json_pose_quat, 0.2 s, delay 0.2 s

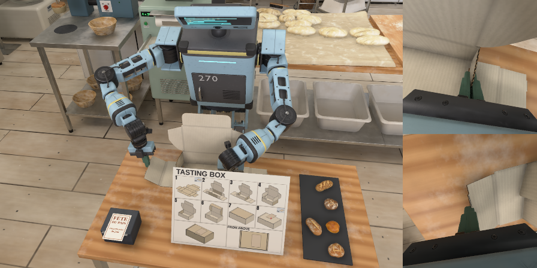R 476 -286 36, 3 14 -99, -2 99 14, 0. L 453 104 31, -55 -1 -83, -2 100 0, 2. Base. Camera 1544 197 1164, -75 -15 -64, -17 98 -4
{"right": {"position": [0.476, -0.286, 0.036], "rotation": [0.013, -0.007, 0.997, 0.070], "gripper": 0.000}, "left": {"position": [0.453, 0.104, 0.031], "rotation": [0.287, 0.009, -0.958, 0.001], "gripper": 0.002}, "base": [0.000, 0.000, 0.000]}

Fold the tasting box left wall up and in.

{"right": {"position": [0.482, -0.218, 0.074], "rotation": [-0.148, -0.009, 0.989, 0.004], "gripper": 0.030}, "left": {"position": [0.451, 0.102, 0.022], "rotation": [0.293, 0.011, -0.956, 0.004], "gripper": 0.003}}
